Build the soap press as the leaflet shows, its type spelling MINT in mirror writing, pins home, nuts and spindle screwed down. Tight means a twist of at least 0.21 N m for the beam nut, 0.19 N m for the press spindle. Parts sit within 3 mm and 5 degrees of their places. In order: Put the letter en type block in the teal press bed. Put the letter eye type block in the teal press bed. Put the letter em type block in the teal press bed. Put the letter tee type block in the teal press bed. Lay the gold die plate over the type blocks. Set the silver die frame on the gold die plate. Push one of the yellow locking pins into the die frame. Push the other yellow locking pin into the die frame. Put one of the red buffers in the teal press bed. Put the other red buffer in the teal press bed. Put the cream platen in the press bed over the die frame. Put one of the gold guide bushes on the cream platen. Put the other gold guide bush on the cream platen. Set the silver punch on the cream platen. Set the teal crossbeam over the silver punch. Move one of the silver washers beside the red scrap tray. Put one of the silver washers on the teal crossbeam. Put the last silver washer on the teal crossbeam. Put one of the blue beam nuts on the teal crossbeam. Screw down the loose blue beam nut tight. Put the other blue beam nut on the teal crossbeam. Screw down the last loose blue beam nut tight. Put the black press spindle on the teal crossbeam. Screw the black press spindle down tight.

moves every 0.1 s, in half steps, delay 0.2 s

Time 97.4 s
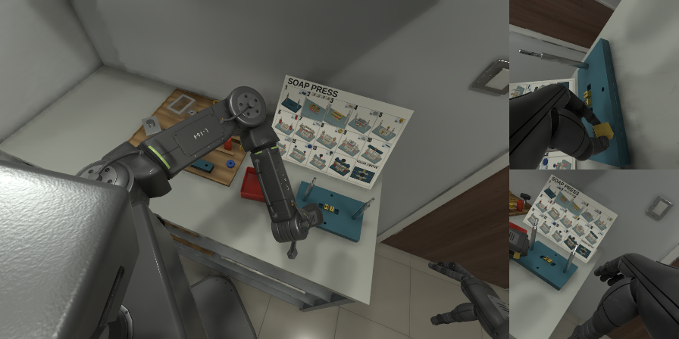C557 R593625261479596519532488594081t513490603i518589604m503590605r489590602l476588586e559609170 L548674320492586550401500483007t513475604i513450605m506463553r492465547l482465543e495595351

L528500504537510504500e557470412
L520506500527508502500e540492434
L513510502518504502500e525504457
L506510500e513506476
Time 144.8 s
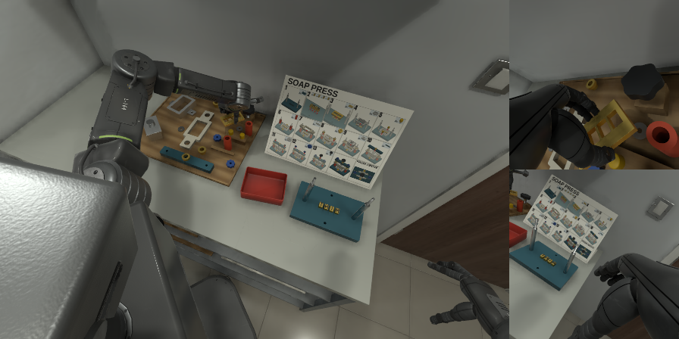C557 R593625261479596519532488594081t513490603i518589604m503590605r489590602l476588586e559610171 L487663417500600500543500410042t513489604i520434605m506434605r491465548l482465543e432588371

L612490421499552499500e565480504
L622492422500548500500e586478503
L628494422500544500500
L629496421500540500500
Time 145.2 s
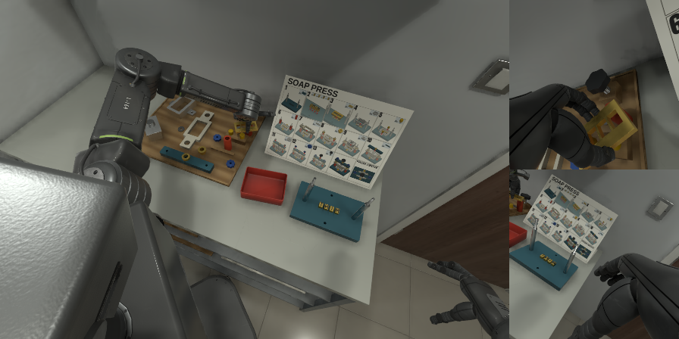C557 R593625261479596519532488594081t513490603i518589604m503590605r489590602l476588586e559610171 L502662405500600500517500401042t513489604i520434605m506434605r491464547l482465543e436587372

L629498418499536499500
L627498415499534499500
L624498412499532499500e609492479
L620500408500528500500
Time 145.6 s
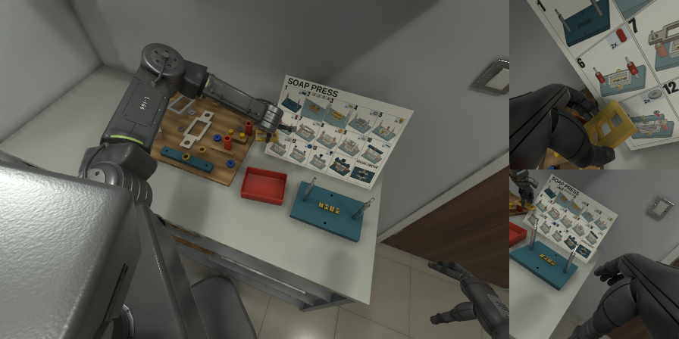C557 R593625261479596519532489594081t513490603i518589604m503590605r489590602l476588586e559610171 L522661393499600500494500400042t513489604i520434605m506434605r491464547l482465543e451584371

L618500404500526500500
L616502398499522499500
L612502391499520499500e609510452
L600500382500518497500e602506447
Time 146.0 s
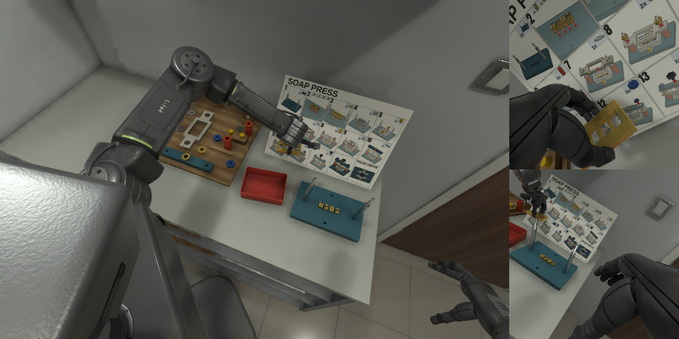C557 R593625261479596519532488594081t513490603i518589604m503590605r489590602l476588586e559610171 L541662379499600500478500402042t513489604i520434605m506434605r491464547l482465543e468584367

L587500373501514499500e599506442
L575500367501512499500e595510437
L568504363500510500500e588510433
L561514364499508499500e591502422
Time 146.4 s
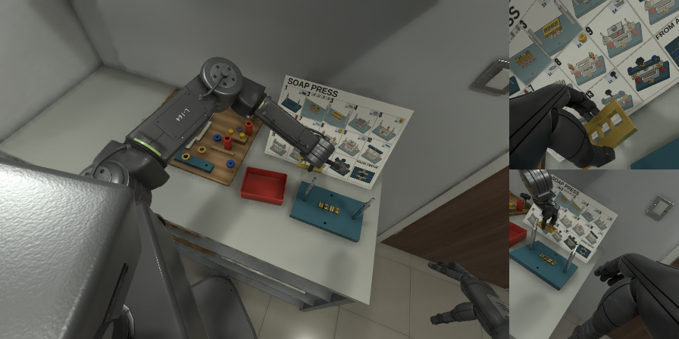C557 R593625261479596519532488594081t513490603i518589604m503590605r489590602l476588586e559610170 L557663362499600500469500405042t513489604i520434605m506434605r491464547l482465543e484585360

L553526370499508499500e585508419
L541540392e571520427
L526552417500506500500e554534440
L513552449
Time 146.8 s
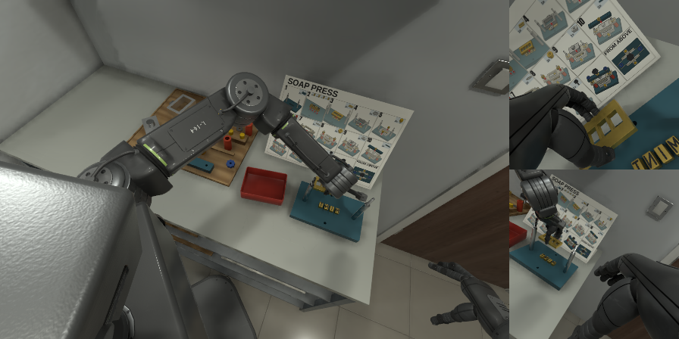C557 R593625261479596519532488594081t513490603i518589604m503590605r489590602l476588586e559610170 L568665341500600500464500407042t513489604i520434605m506434605r491464547l482465543e498586348

L502544473
L497528489
L496514498
hold
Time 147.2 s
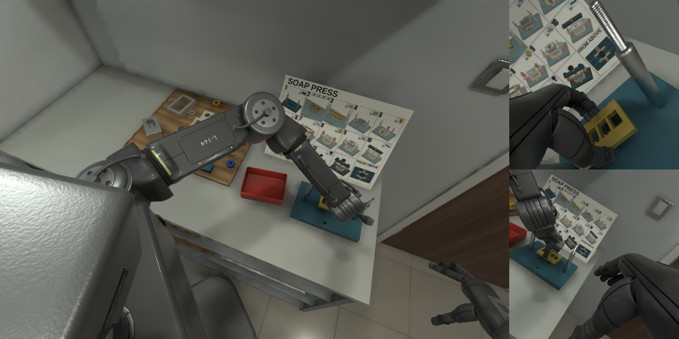C557 R594625261479596519532488594081t513490603i518589604m503590605r489590602l476588586e559610170 L571673330499600500462500408042t513489604i520434605m506434605r491464547l482465543e505590341

hold
hold
hold
L496498501
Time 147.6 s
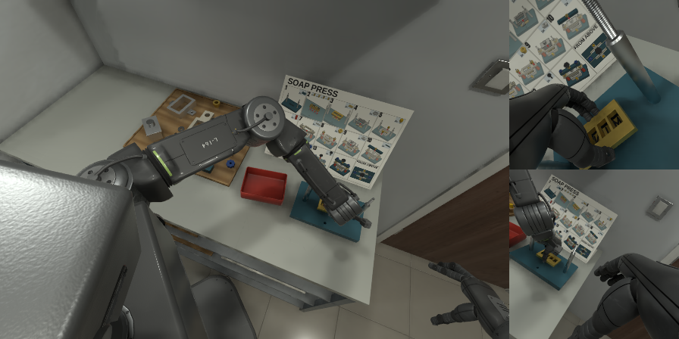C557 R593625261479596519532488594081t513490603i518589604m503590605r489590602l476588586e559610170 L571675330499600500462500408042t513489604i520434605m506434605r491464547l482465543e505592340

L494500506500500503500
L494504506
L494506506
L494506503501498501500
L496506501
L496506501
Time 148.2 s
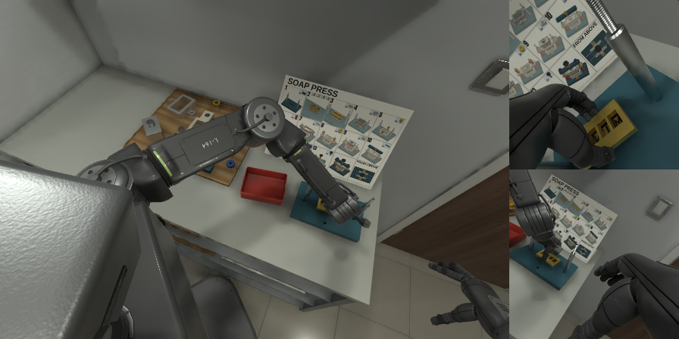C557 R593625261479596519532488594081t513490603i518589604m503590605r489590602l476588586e559610170 L571676330498600500462500408042t513489604i520434605m506434605r491464547l482465543e505592340

L497508500500500500500
L497510500
L497512500
L496510501
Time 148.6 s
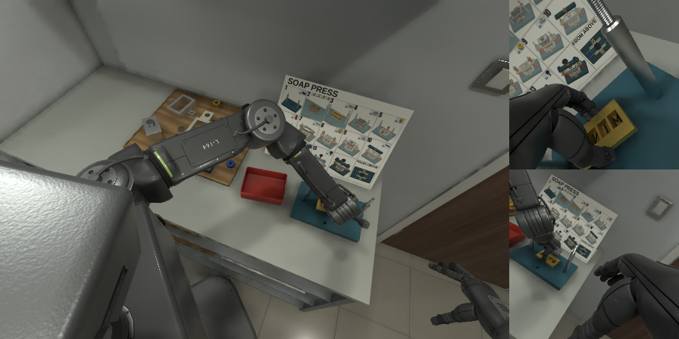C557 R593625261479596519532488594081t513490603i518589604m503590605r489590602l476588586e559610170 L571677331498600501462500407042t513489604i520434605m506434605r491464547l482465543e505593340

hold
hold
hold
Lt502479496i499511499m499511497
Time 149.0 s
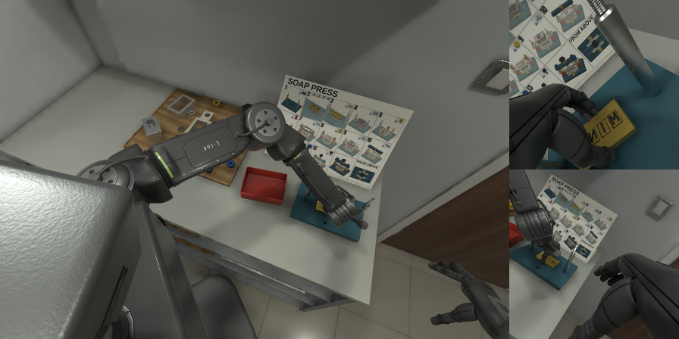C557 R593625261479596519532488594081t513490603i518589604m503590605r489590602l476588586e559610170 L571679331498600501462500407042t513489604i520434605m506434605r491464547l482465543e505595339

Lt501493500i500504500m500504500
L497496500t500501500i500499500m500499500
L497492500t500501500i500499500m500499500
L497486500t500501500i500498500m500498500
L497480500t500502500i500498500m500498500
L497478500t500505500i500495500m500495500r500501501l500500501
L496478501t500506500i500494500m500494500r500502503l501502502
